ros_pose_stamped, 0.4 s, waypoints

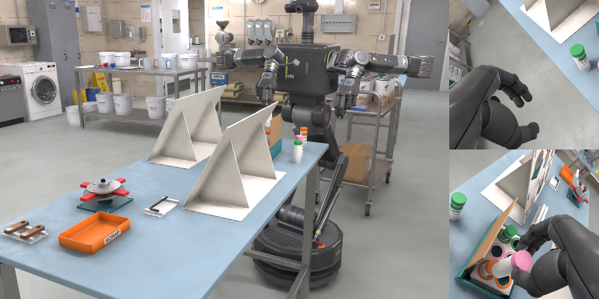R 471 103 1062, 0 -1 -100, 95 32 -1, 23, tips 15 29 124, 24 66 125, 5 67 125, -10 43 56, -22 41 51. L 387 387 1051, 0 0 -100, -99 -16 0, 31, tips 15 -24 124, 24 -70 125, 6 -69 125, -10 -40 66, -21 -39 60. Base. Camera 1825 1023 1380, -72 -62 -30, -65 76 -1
right_pose: {position: {x: 0.4706, y: 0.1031, z: 1.0618}, orientation: {x: 0.585, y: 0.811, z: -0.005, w: 0.000}}
right_gripper: {position: 0.0226}
right_thumb: {thumb_x: 0.0147, thumb_y: 0.0290, thumb_z: 0.1236}
right_index: {index_x: 0.0239, index_y: 0.0664, index_z: 0.1249}
right_middle: {middle_x: 0.0051, middle_y: 0.0668, middle_z: 0.1252}
right_ring: {ring_x: -0.0101, ring_y: 0.0425, ring_z: 0.0562}
right_little: {little_x: -0.0218, little_y: 0.0415, little_z: 0.0509}
left_pose: {position: {x: 0.3869, y: 0.3872, z: 1.0514}, orientation: {x: -0.760, y: 0.649, z: -0.001, w: 0.001}}
left_gripper: {position: 0.0305}
left_thumb: {thumb_x: 0.0155, thumb_y: -0.0237, thumb_z: 0.1241}
left_index: {index_x: 0.0239, index_y: -0.0695, index_z: 0.1252}
left_middle: {middle_x: 0.0064, middle_y: -0.0689, middle_z: 0.1253}
left_ring: {ring_x: -0.0100, ring_y: -0.0399, ring_z: 0.0658}
left_little: {little_x: -0.0210, little_y: -0.0388, little_z: 0.0599}
base: {forward: 0.0000, left: 0.0000, turn_left: 0.000}

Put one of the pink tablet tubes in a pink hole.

right_pose: {position: {x: 0.5216, y: 0.1204, z: 1.0518}, orientation: {x: 0.588, y: 0.809, z: -0.001, w: 0.000}}
right_gripper: {position: 0.0071}
right_thumb: {thumb_x: 0.0167, thumb_y: 0.0538, thumb_z: 0.1146}
right_index: {index_x: 0.0218, index_y: 0.0534, index_z: 0.1208}
right_middle: {middle_x: 0.0053, middle_y: 0.0529, middle_z: 0.1200}
right_ring: {ring_x: -0.0097, ring_y: 0.0410, ring_z: 0.0567}
right_little: {little_x: -0.0211, little_y: 0.0405, little_z: 0.0516}
left_pose: {position: {x: 0.3864, y: 0.3871, z: 1.0518}, orientation: {x: -0.760, y: 0.649, z: -0.001, w: 0.000}}
left_gripper: {position: 0.0302}
left_thumb: {thumb_x: 0.0156, thumb_y: -0.0229, thumb_z: 0.1238}
left_index: {index_x: 0.0233, index_y: -0.0697, index_z: 0.1247}
left_middle: {middle_x: 0.0063, middle_y: -0.0690, middle_z: 0.1252}
left_ring: {ring_x: -0.0100, ring_y: -0.0407, ring_z: 0.0649}
left_little: {little_x: -0.0208, little_y: -0.0387, little_z: 0.0599}
base: {forward: 0.0002, left: 0.0004, turn_left: 0.000}
